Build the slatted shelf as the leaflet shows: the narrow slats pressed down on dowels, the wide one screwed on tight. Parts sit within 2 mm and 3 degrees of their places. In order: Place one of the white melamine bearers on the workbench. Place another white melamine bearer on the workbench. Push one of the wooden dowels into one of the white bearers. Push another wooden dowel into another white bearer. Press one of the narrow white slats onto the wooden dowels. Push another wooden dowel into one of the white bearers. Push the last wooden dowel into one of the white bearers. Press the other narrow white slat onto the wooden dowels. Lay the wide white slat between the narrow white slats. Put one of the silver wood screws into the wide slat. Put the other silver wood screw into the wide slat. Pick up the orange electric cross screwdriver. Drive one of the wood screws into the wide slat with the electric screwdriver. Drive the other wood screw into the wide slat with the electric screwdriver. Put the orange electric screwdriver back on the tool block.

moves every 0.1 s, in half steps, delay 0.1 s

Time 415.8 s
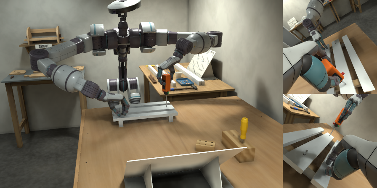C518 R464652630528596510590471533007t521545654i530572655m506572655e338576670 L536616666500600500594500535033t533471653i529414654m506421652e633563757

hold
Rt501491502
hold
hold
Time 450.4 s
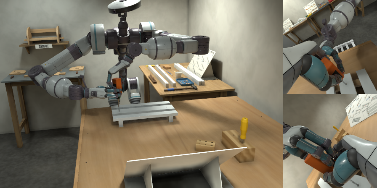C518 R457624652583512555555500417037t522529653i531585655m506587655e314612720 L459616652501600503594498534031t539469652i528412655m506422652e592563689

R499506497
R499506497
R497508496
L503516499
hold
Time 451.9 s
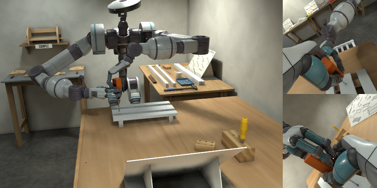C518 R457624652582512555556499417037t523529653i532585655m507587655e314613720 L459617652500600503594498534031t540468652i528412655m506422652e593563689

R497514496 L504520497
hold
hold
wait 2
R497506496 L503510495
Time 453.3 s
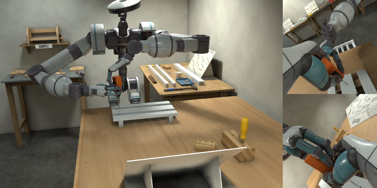C518 R458620652583512554555500416036t523528653i531584655m506586654e313611719 L460612652501600503594498535032t536468653i528412655m506420653e593561690

R564486507500486500500 L566488508500490500500
R576492511500484500500 L579494513500486500500e560494561
R587496512498482499500 L590496514500484500500
R595500514498480499500 L597498518501484498500
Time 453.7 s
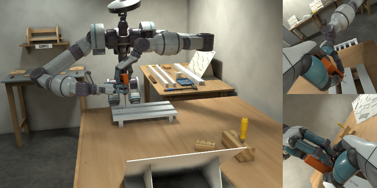C518 R471618653578512561562500421036t523529653i531584655m506586654e321615709 L472610653500600503590499543032t536468652i528412655m506420653e604559699

R599498514500480500500e577528428 L600496517501484498500t493463486e566496589
R599500514500480500500 L602496513501482498500
R597500513499480502500 L601496510501482498500
R597502513499480502500e591522435 L600498512501482498500e553496596
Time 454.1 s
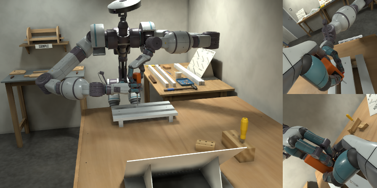C518 R490617657569512571572500430036t523528653i531584655m506586654e337622695 L492610657500600503584498554032t537468652i528412655m506420653e617559717

R598502511498480499500 L600496512500482500500
R595500512498480499500e595518444 L603498511500482500500t494463486
R592500510500480500500 L604500512501482498500
R587496510500482500500 L597498513501484498500
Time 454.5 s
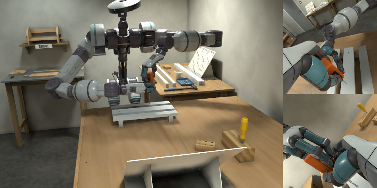C518 R510618659559512580581500441036t523529653i531585655m506586654e356627682 L512610659499600504576499565032t537468652i528412655m506420653e627559737

R582498512498484499500e587504460 L586502514501486498500
R569504511 L573510512
R553514510498496499500 L561518509499496497500
R538520509 L544522507
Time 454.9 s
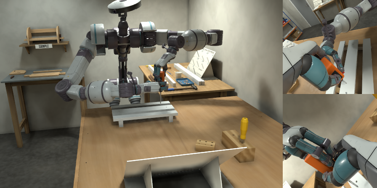C518 R528618662550512586586500450036t523529653i531585655m506586654e374628674 L529611662498600504569499572032t537468652i528411655m506420653e633559755

R527518505 L532520503
R512510502 L520514501t495464487
hold
R497498501
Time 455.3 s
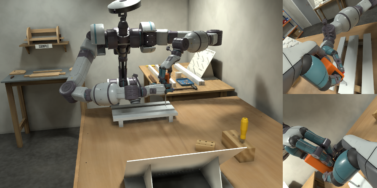C518 R534622663549512586587500450036t523529653i531585655m506586655e380631674 L536614663499600503568498573032t537468652i528411655m506420653e634561761

hold
hold
R500498500 L505500498
R503498499 L506502497
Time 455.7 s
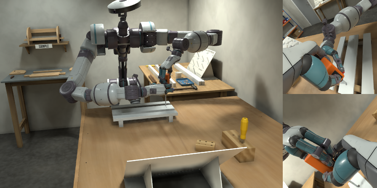C518 R534622663550512586587500450036t523529653i531585655m506586655e380631674 L536615663499600503568498573032t537468652i528411655m506420653e634560761

R503498499 L506502497
R503498499 L505502498
R502500501 L504502500
Rt502541485m500486495
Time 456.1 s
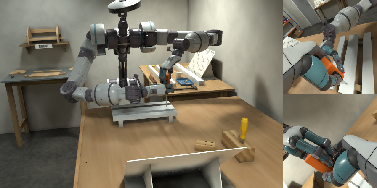C518 R535622663550512586587500450036t523529653i531584655m506586655e381631673 L537615663499600503568498573032t537468652i528411655m506420653e634561762

L502502501t496463487
hold
R498498499
hold
hold
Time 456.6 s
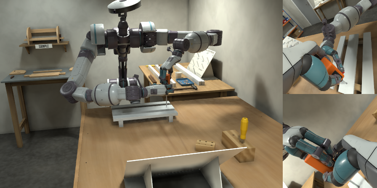C518 R535623663550512586587500450036t522529653i531584655m506586655e381631674 L537615663499600503568498573032t537468652i528411655m506420653e634561762

R496496500 L498500499
hold
R496498500 L498500499
L500502500
R498500499 L502504501
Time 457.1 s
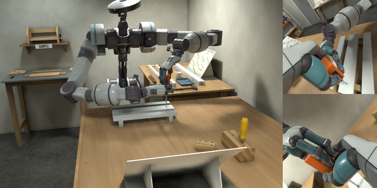C518 R535623663550512586587500450036t522529653i531585655m506586655e381631674 L536616663499600503568498573032t538468652i528411655m506420653e634561761

R500500500 Lt497463487
R500502500 L503504499
L501504498
R499500497
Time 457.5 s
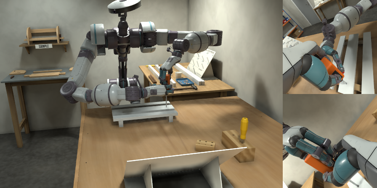C518 R535624663549512586587500450036t522529653i531585655m506586655e381631674 L536616663499600503568498573031t538468652i528411655m506420653e634561762

hold
hold
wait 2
R500502500 L500504500
R498504499 L502506501e500494500
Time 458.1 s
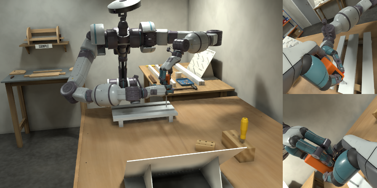C518 R535624663549512586587500451036t522529653i531585655m506586655e382632674 L536616663499600503568498573031t538468652i528411655m506420652e634561761

R498506499
L503506499
R501508498
L501508498
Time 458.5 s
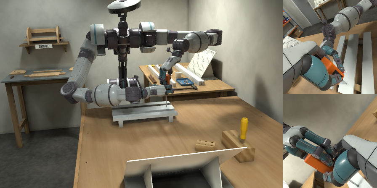C518 R535624663549512587587500451036t522529653i531585655m506586655e382632674 L536616663499600503568498573031t539467652i528411655m506421652e634560762

R501510498 L501508498
L501510498
R501512498 L503512499
L501512498
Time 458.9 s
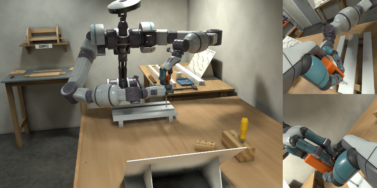C518 R535624663548512587588500452036t522529653i532585655m506587655e382632674 L536616663499600503568498573030t540467652i528411655m506421652e634560762

R502514496e493496501 L501514498
R502514496 L501514498
R502516496 L502516501
hold
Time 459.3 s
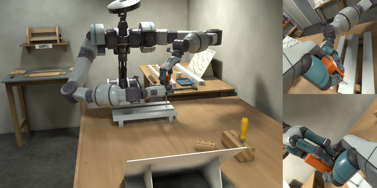C518 R535624663548512587588499452036t523529653i532585655m506586655e382632674 L536617663499600503568498573030t540467652i528412655m506421652e634560761

Rt503540486
L501516498
hold
hold
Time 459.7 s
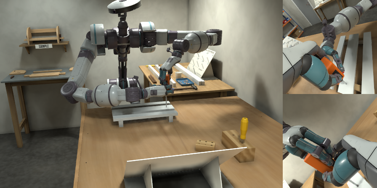C518 R534624663548512587588499452036t524529653i532585655m506587655e382632674 L536617663499600503568499573030t540467652i528412655m506422652e634560762

hold
R502516496 L503518499
hold
R502518496 Lt487463487m501507498
R501518498 L501520498
L502522496
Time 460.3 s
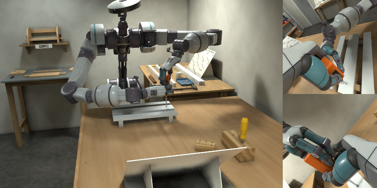C518 R535624663548512587588499452036t524529653i532585655m506587655e382632674 L536617663499600503568499573031t539467652i528412655m506421652e634560762

hold
R504518497 L504522497
hold
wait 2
R501512498 L503516499
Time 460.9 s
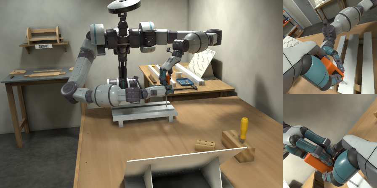C518 R535624663548512587587498451036t524529653i532585655m506586655e382632674 L536617663499600503568499574031t539468652i528412655m506421652e634560762

R501508498 L503510499
R501504498 L501506498
R501502498 L501504498
L500504500
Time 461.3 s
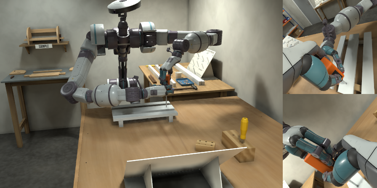C518 R535624663549512587587499451036t523529653i532585655m506586655e382632674 L536616663499600503568498574031t538468652i528411655m506421653e634560762

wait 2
Rt501521495i499485496m500492498
Rt501500500i500499500m500499500
Rt500499500i500501500m500501500
hold
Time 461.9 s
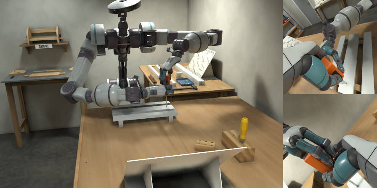C518 R535624663549512586587499450038t523528653i532586655m506587655e381632674 L536616663499600503568498573031t537468653i528411655m506420653e634560762

Rt500500499i500501500m500501500
Lt491463486m500509496
Rt500496500i500504500m500505500
Rt498493500i499508499m500509499
Rt498491500i498510499m500511499
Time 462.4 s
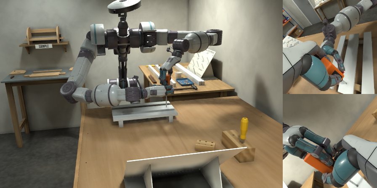C518 R535624663549512586587500450045t524525653i532590655m506591655e381632674 L536616663499600503568498573031t537468652i528411655m505421653e634560762

Rt498491500i498510499m500510499
Rt499491500i499509500m500509500
Rt500491500i500509500m500509500
Rt500490500i500510500m500510500
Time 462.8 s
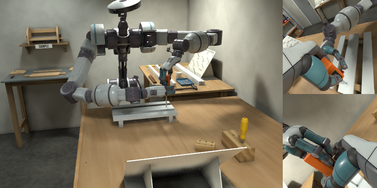C518 R535624663549512586587500450069t521514653i530602655m506604654e381632674 L537616663499600503568498573031t537468652i528411655m505420653e634560762

Rt500489500i500511500m500511500
Rt500489500i500511500m500511500
Rt500489500i500511500m500511500
Rt500489500i500510500m500511500
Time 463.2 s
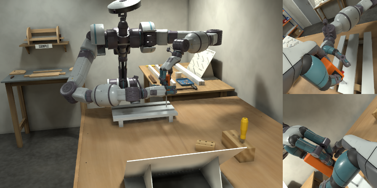C518 R535624663549512586587500450096t522500653i530616655m506618654e381632674 L537616663499600503568498573031t537468652i528411655m505420653e634560762

Rt500489499i500507500m500511500
Rt500491499i500507499
Ri500505499
hold
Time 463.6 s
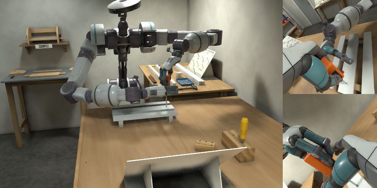C518 R535624663549512586587500450119t521487652i530627654m506630655e381632674 L537616663499600503568498573031t537468652i528411655m505420653e634560762

hold
hold
Lt492463486
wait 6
R496498491 L500504500
R485496474
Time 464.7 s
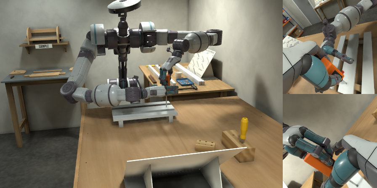C518 R535624663549512586587500450119t521486652i530630654m506630655e381632674 L537616663499600503568498573031t538468652i528411655m505421653e634560762

R473494452
R466494437
R454492433499502502500
R438488433498504504500e463474494
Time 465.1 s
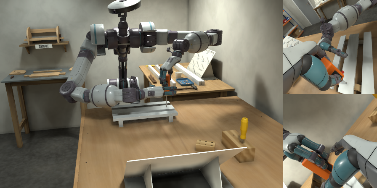C518 R530623655549512586587500450119t521486652i530629654m506630655e380630673 L537616663499600503568498573031t538468652i528411655m505420653e634560762

R418482450495506504500 L500500500
R403476474493510505500e408466515 L497492501t493463486
R395472494492514507500 L497482501
R391468505492514507500e382454535 L496472500
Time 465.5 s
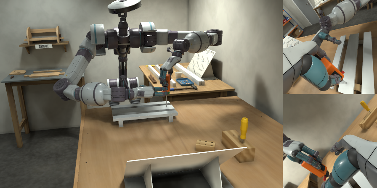C518 R514620644553516583584501446119t521486652i530629654m506630655e368625674 L537616663499600503568498573032t536468653i528412655m505419653e634560762

R391468505492514507500 L498466495
R391470501492514507500 L502462483t497462486
R394472500492514507500 L506458467
R396474499492514507500e405444551 L511454454502498501500
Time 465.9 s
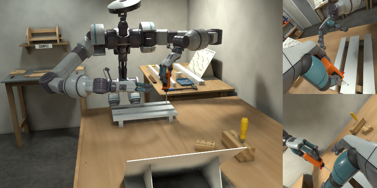C518 R492614644561525575577501437119t521486652i530629654m506630655e344615683 L536610662499600503569498573032t535468653i528412655m505419653e634559760

R398474500491514509500 L522460441502494501500
R397474502491514509500 L540476428500490500500
R398476505492512507500 L555492418500486500500t498462486e491496466
R399478503494512508500 L559498414498484499500
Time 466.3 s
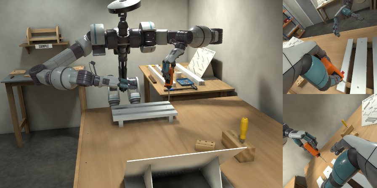C518 R470608644568533566570501428119t521486652i530629654m506630655e324603695 L541602650499600504566498575032t535468653i528412655m505419653e632557753

R407478500494512506500 L561498415499484497500
R419480503494510506500 L560500416499484497500
R437482503495508504500e459452544 L560498416498484499500t499462486e489496465
R452486502496506503500 L562496413498484499500
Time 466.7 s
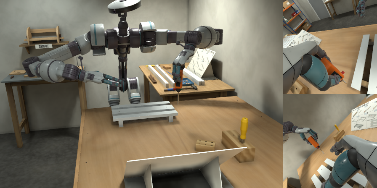C518 R451604644571540558563501422119t521486652i530629654m506630655e310592708 L554602632499600504557497582032t535468653i528412655m505419653e630558746

R468492501 L565494412498482499500
R484498501499500502500 L566498413498482499500
L567502416498484499500e482496457
L567500416498484499500
